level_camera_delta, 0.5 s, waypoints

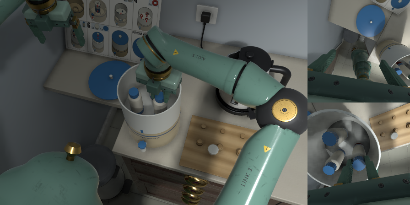R -21 666 410, -1 100 0, 92 1 -39, 29. L -299 566 549, 0 100 0, 99 0 -14, 110. Camera 919, -5 86 50, 100 6 0

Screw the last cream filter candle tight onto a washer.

R499504499500500500471 L500500500
